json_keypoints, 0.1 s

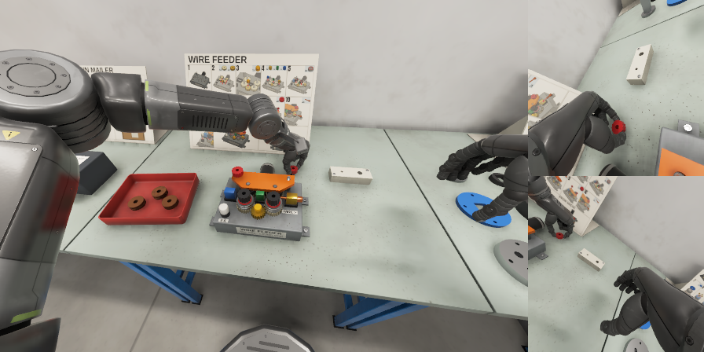R 405 -288 153, -1 8 -100, 100 5 0, 70, tips 15 4 125, 21 89 125, 4 89 126, -13 90 122, -28 91 109. L 580 -16 18, 0 0 -100, -71 71 0, 11, tips 15 -27 124, 15 -62 125, 6 -44 71, -10 -40 63, -20 -39 57. Base. Head 8 35. Camera 168 10 397, 69 11 -71, 14 -99 -3
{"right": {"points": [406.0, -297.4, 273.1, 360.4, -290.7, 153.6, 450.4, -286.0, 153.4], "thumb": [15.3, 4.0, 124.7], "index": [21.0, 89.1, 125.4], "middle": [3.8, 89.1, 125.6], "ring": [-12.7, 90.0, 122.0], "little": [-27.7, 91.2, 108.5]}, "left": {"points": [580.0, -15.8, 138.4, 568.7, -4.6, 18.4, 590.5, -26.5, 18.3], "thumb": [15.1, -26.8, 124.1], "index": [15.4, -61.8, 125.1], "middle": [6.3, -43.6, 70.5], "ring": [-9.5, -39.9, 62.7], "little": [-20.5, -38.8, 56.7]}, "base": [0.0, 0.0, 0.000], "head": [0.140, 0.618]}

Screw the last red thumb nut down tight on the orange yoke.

{"right": {"points": [406.0, -297.4, 273.1, 360.4, -290.7, 153.5, 450.5, -286.0, 153.5], "thumb": [15.4, 3.9, 124.7], "index": [21.0, 89.3, 125.4], "middle": [3.9, 89.3, 125.6], "ring": [-12.7, 90.2, 122.0], "little": [-27.7, 91.3, 108.5]}, "left": {"points": [579.1, -15.8, 163.6, 572.0, -7.8, 43.7, 585.0, -23.0, 43.6], "thumb": [16.1, -41.9, 120.1], "index": [17.3, -47.9, 121.1], "middle": [6.3, -43.5, 67.5], "ring": [-9.5, -40.0, 59.9], "little": [-20.0, -39.8, 54.4]}}
